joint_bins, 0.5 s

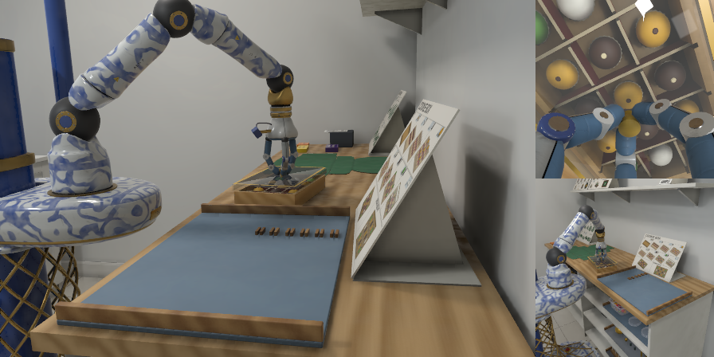R joints -11 42 30 87 -23 57 -65, 509 269 74, 0 1 -100, -38 93 0, 10, tips 0 -9 145, 12 9 146, -12 8 146. Torso joints 505. Base. Camera 729 -1019 307, -20 96 -19, 98 19 -4

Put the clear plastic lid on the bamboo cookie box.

127 128 127 129 128 127 130 0 128 128 128 128 128 128 128 128 128 128 128 128 128
